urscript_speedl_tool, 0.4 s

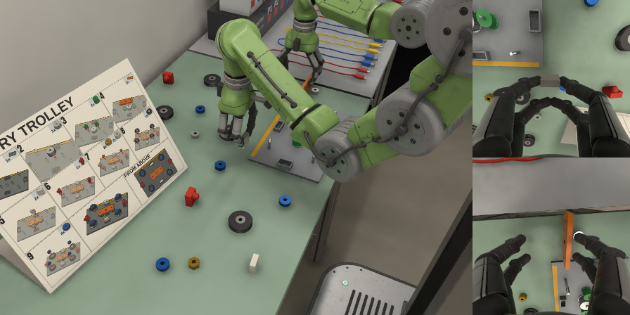R 190 732 1121, 1 100 -1, 88 -1 -47, 76, tips 18 -48 147, 18 44 147, -18 45 147, -18 -44 147. L 6 691 795, 0 100 0, -44 0 -90, 24, tips 18 18 147, 18 -22 147, -18 -6 142, -18 6 142. Base. Camera 785, 0 69 72, 100 0 0

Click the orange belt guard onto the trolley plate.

speedl(in_tool([0.002, 0.001, 0.032, 0.01, 0.00, -0.01]), a=5) # right
rq_move(110) # right
set_thumb([0.000, 0.011, 0.000]) # right
set_index([0.000, -0.011, 0.000]) # right
set_middle([0.000, -0.011, 0.000]) # right
set_ring([0.000, 0.011, 0.000]) # right
speedl(in_tool([0.000, 0.000, 0.000, 0.00, 0.00, 0.00]), a=5) # left
rq_move(236) # left
set_thumb([0.000, 0.000, 0.000]) # left
set_index([0.000, 0.000, 0.000]) # left
set_middle([0.000, 0.000, 0.000]) # left
set_ring([0.000, 0.000, 0.000]) # left
set_base([0.000, 0.000, 0.000])
